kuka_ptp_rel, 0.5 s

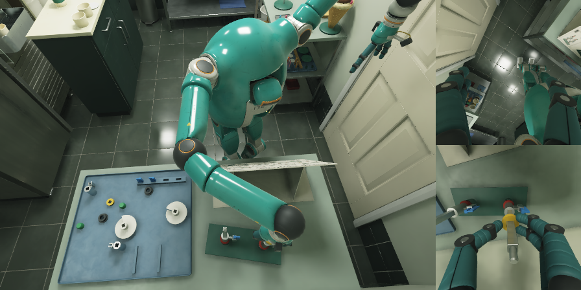R joints 86 60 -65 64 91 -96 -28, 570 -342 190, 0 0 -100, 64 77 0, 21, tips 0 -18 145, 12 21 146, -12 19 146. L joints 9 132 20 115 -43 88 -56, 300 321 360, 0 0 -100, 0 -100 0, 126, tips 0 75 145, 12 -74 147, -12 -74 147. Torso joints 484. Base. Camera 584 -516 939, -44 26 -86, 55 83 -3

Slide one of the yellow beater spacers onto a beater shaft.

R: PTP_REL {A1 -1.22, A2 -0.23, A3 -0.03, A4 0.48, A5 -0.43, A6 1.16, A7 0.31}
R: GRIP(5.8)
